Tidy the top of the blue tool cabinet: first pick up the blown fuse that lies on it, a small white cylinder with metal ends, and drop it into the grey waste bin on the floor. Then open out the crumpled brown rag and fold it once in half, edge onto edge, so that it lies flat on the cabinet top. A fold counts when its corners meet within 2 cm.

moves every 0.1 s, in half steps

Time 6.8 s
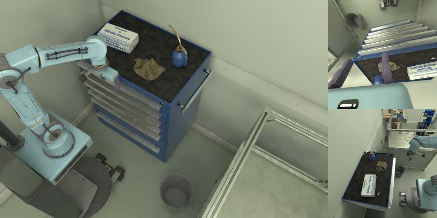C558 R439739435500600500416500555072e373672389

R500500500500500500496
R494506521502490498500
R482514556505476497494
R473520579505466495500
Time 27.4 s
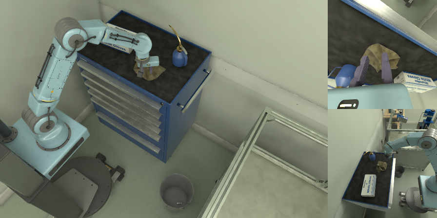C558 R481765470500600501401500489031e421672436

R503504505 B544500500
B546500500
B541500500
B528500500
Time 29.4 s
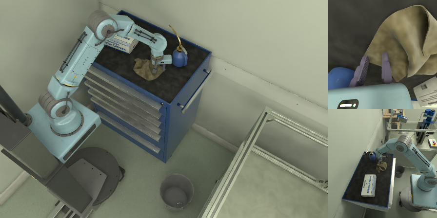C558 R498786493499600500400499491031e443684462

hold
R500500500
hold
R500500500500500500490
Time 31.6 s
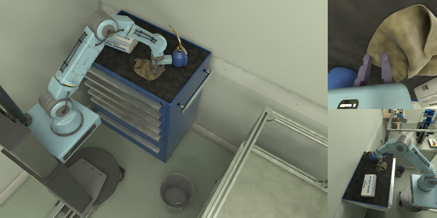C558 R498787493500600500400500491022e443684462

hold
R500504500500500502488
hold
hold
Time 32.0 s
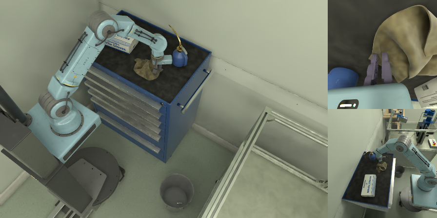C558 R498787493500600500400500491009e443684462

R498506500
R498506500500500500491
hold
hold
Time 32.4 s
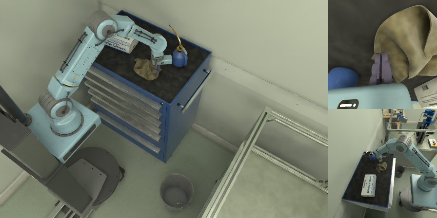C558 R498787493500600500400500491002e443684462

hold
hold
hold
R503464494
R508422489
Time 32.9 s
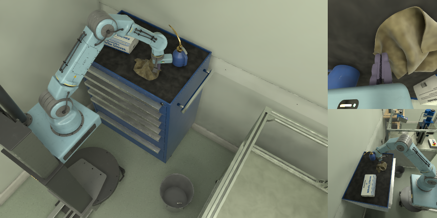C558 R499782492500600500400500491002e442683461

R511398486
R510402490
R511402494
R513400498
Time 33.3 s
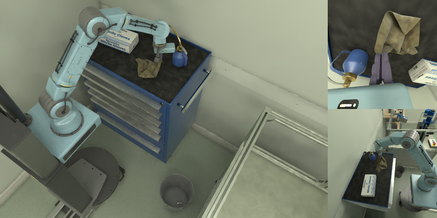C558 R501760490500600500400500491002e437675455

R514400501
R513404504
R515402507
R515402507
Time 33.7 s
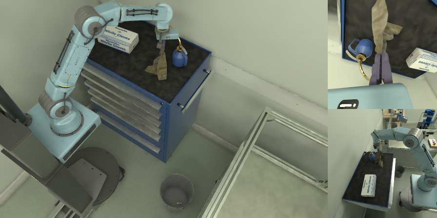C558 R504738491500600500400500491002e435672452

R515404509
R515406509
R517408509
R517414509
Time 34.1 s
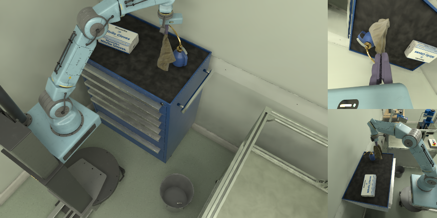C558 R507717493500600500400500491002e437673452

R511446506
R504484503
hold
hold
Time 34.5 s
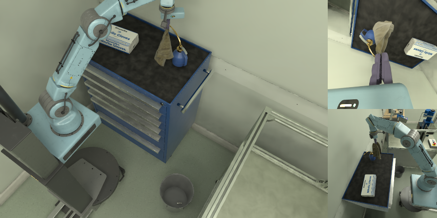C558 R508713494500600500400500491002e439675453

hold
hold
hold
hold
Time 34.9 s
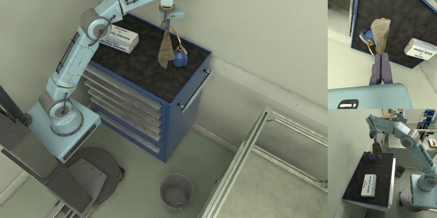C558 R508713494500600500400500491002e439675453

hold
hold
hold
hold
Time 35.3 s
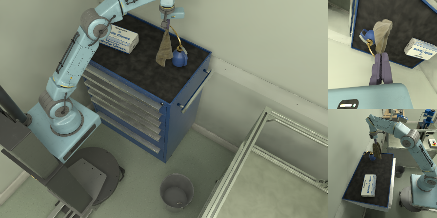C558 R508713494500600500400500491002e439675453

hold
hold
hold
hold
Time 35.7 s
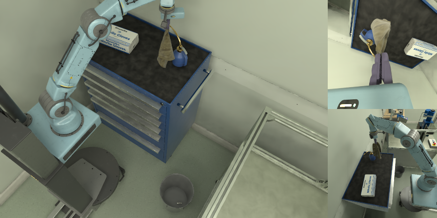C558 R508713494500600500400500491002e439675453

hold
hold
hold
hold
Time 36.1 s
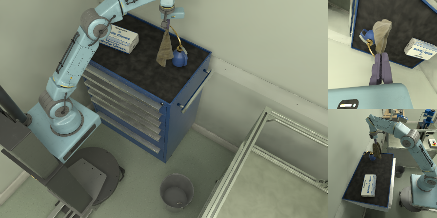C558 R508713494500600500400500491002e439675453

hold
hold
R531506508508500487500
R556518514515500476500
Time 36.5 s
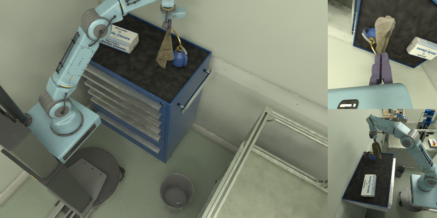C558 R512714495506600504401506491002e439675453

R539544509511502482500e492494501
R501568504503502494500
R464580497497500504500
R443586488494500511500
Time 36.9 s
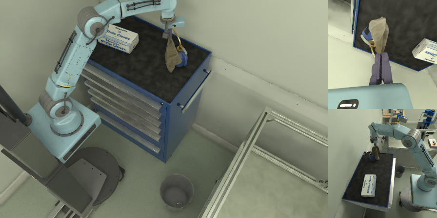C558 R511729495508600505401508492002e436673453

R431582485491500515500
R429584489492500513500
R429582489495500503500
R429580489499500494500
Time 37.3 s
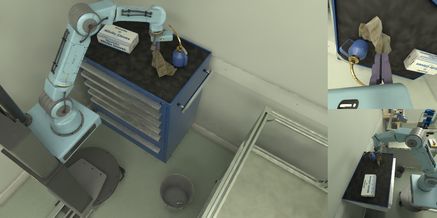C558 R495747492503600501400503492002e430669452

R427576489500500488500
R427576489503498486500
R425574486503498486500
R423574486503500486500
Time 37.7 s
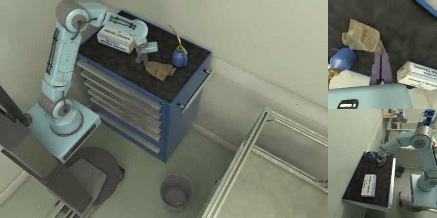C558 R479764489513599502401513492002e420664451

R425574486503500486500
R426574484503500486500
R430564485502500488500
R435552488501500492500
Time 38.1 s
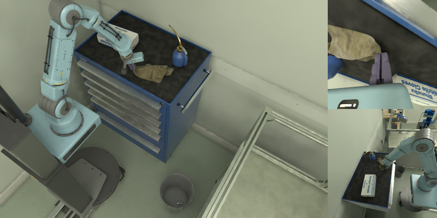C558 R463779486521598504403522492002e414663455

R437546488501500494500
R443540490501500494500
R464524495
R488508498498500498500
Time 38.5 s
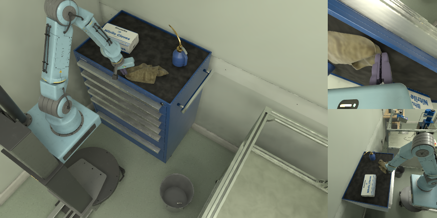C558 R453786484525597505403525492002e408664460

hold
hold
hold
R500500502500500500522
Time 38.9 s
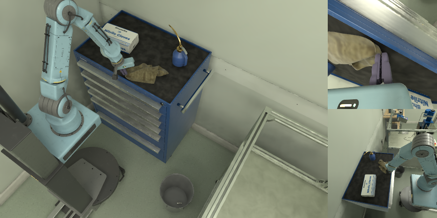C558 R454786484525597504404525492002e408665461

hold
R500500500
hold
hold
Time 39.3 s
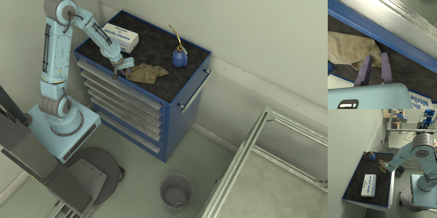C558 R454786484525597504404525492024e407665461

hold
R500494500
R500470502
R500446502
R496440499499508504500
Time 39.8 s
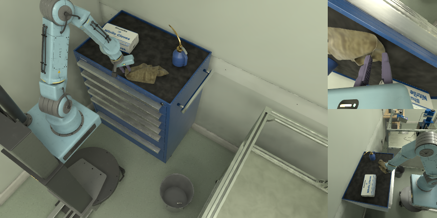C558 R453779484525597504404525492024e404662456

R492448499496518509500
R488454498494526513500
R486458497491530515500
R486458497491532515500
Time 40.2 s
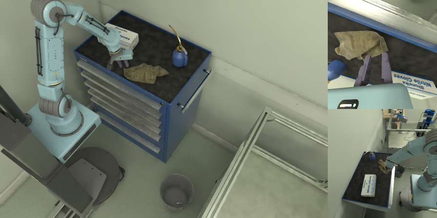C558 R451769484517598497402517509024e400658450

R488460500491532515500
R486460499493532515500
R486460499493532515500e491498496
R484460499491532515500
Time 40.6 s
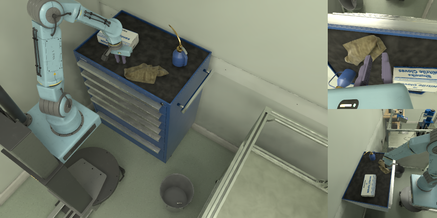C558 R448760483504599489406508532024e398657448

R484460501491530515500
R486460499491530515500
R486464499493530515500
R490478500496518509500
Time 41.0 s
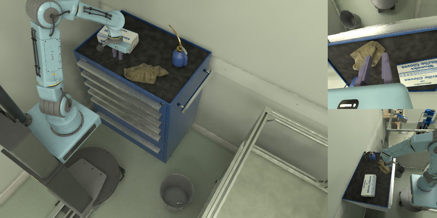C558 R445751483490598483415501553024e398657447

R498492500497506504500
hold
hold
hold
hold
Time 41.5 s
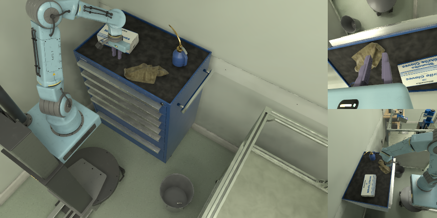C558 R444750483488598482417500555024e398657447

R540520517509472498500
R577538534517446497505
R594548542519436495500
R594546540521436496500
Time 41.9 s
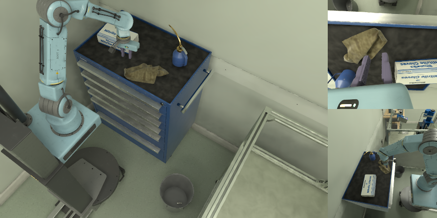C558 R457757489495599489403498526029e406661454

R589548539519440495497
R587556536517446495500
R581564535511466496500
R572566529
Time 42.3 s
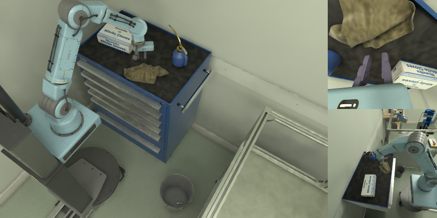C558 R476768497499600499401499489026e421670461

R543544518502498498500
R515516505
hold
hold
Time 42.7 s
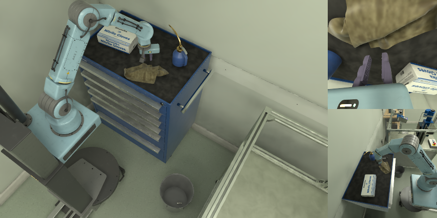C558 R481774499500600500401500488026e426674465

R504540501500504500500
R504572499500506500500
R504570501500506500500
R502542500
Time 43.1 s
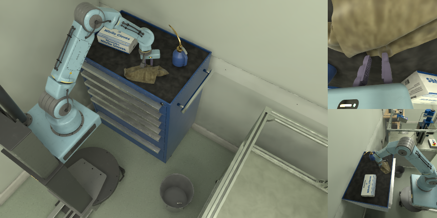C558 R482785500499600500400499491026e430680468

R498520500
hold
hold
R498506500500500502490
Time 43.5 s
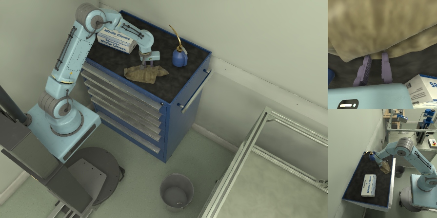C558 R482787500500600500400500492026e431680469

hold
hold
hold
R498506500500500500492
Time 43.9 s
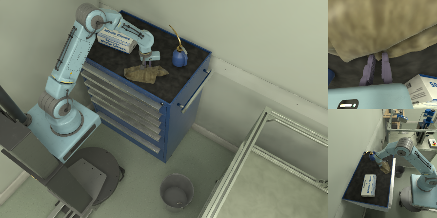C558 R482787500500600500400500492016e431680469

hold
hold
hold
R498506500500500502493
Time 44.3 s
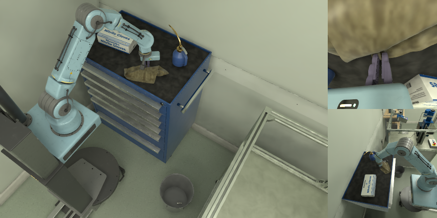C558 R482787500500600500400500492008e431680469

hold
hold
hold
hold
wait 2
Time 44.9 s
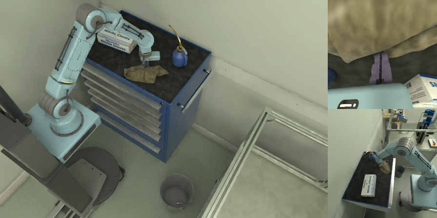C558 R482787500500600500400500492002e431680469

R494486521498490500500e488500510
R490470543498480500500e481498513
R490470557500472500500e485502516
R490484555500472500500
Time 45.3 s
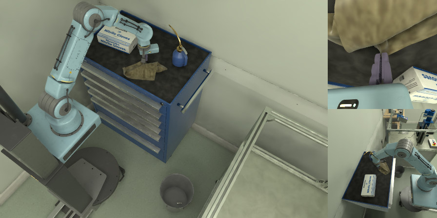C558 R480782508500600500403500476002e428680471

R492500557500472500500
R489510559500472500500
R493516552500474500500
R492518541502480500500
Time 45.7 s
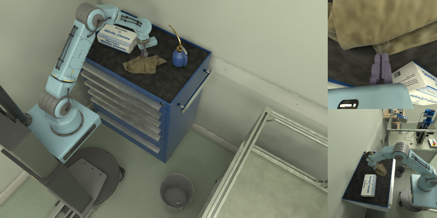C558 R478785520500600499409500458002e429685476

R496512522502490500500
R499504506500496500500
R500500500
hold
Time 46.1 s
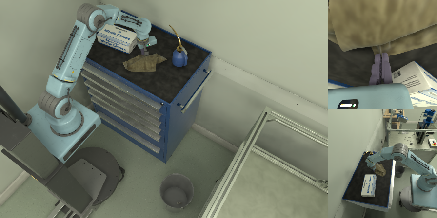C558 R478786522500600500411500455002e429687477

R500500500500500500518
hold
hold
hold
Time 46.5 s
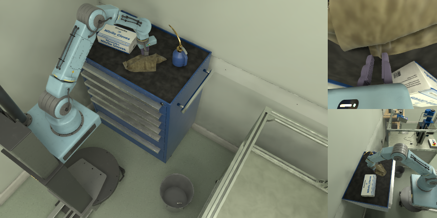C558 R478786522500600500411500455020e429687477

R500494500
R500470500
R498446498500502500500
R493442493498510500500
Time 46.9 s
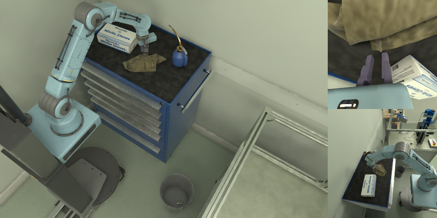C558 R477778522500600500410500456020e428684475

R490452488496520501500
R488460486494528501500
R489462484494532499504
R487464481492534499500
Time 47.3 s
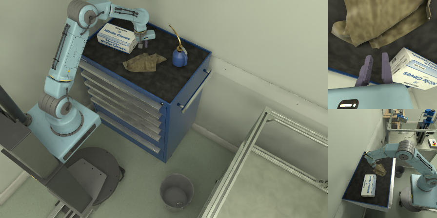C558 R475769518500600496403499476024e422679473

R483466481492534501500
R483466481492534501500
R485466481492534501500
R485466481492534501500
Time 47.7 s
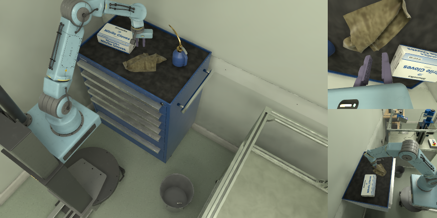C558 R471761514498599490400498502024e417675472

R483466481494534501500
R483464481494534501500
R483464481492534501500
R485466481492534501500
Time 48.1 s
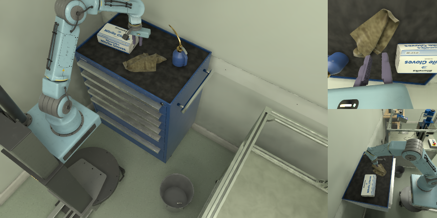C558 R468754510494599486404499528024e413672469

R485468483492532501500e478490496
R492480488496518499500
R496494497498506500500
hold
